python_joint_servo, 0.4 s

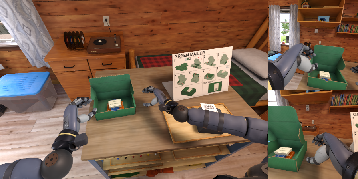R joints 31 60 -65 113 -32 -29 133, 547 -173 106, 46 59 -66, 88 -20 44, 60, tips 15 9 124, 21 85 125, 3 85 125, -13 85 122, -28 87 109. L joints 45 53 -86 141 -37 -76 131, 459 90 226, 67 -55 -50, -74 -41 -53, 28, tips 15 -26 124, 21 -69 125, 4 -68 125, -12 -69 121, -28 -71 109. Torso joints 759. Base. Head -12 46. Camera 129 -18 631, 68 -15 -72, -22 -98 0
right.servo_j([0.541, 1.050, -1.138, 1.977, -0.558, -0.504, 2.315])
right.gripper.move(0.060)
right.move_thumb(0.015, 0.009, 0.124)
right.move_index(0.021, 0.085, 0.125)
right.move_middle(0.003, 0.085, 0.125)
right.move_ring(-0.013, 0.085, 0.122)
right.move_little(-0.028, 0.087, 0.109)
left.servo_j([0.785, 0.918, -1.503, 2.466, -0.646, -1.330, 2.292])
left.gripper.move(0.028)
left.move_thumb(0.015, -0.026, 0.124)
left.move_index(0.021, -0.069, 0.125)
left.move_middle(0.004, -0.068, 0.125)
left.move_ring(-0.012, -0.069, 0.121)
left.move_little(-0.028, -0.071, 0.109)
torso.move(0.759)
base.move(0.000, 0.000, 0.000)
head.move(-0.218, 0.803)

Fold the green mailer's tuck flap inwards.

right.servo_j([0.900, 1.117, -1.439, 1.887, -0.230, -0.260, 1.984])
right.move_ring(-0.012, 0.085, 0.121)
right.move_little(-0.028, 0.086, 0.109)
left.servo_j([0.958, 0.737, -1.464, 2.435, -0.403, -1.349, 2.024])
left.move_thumb(0.015, -0.025, 0.124)
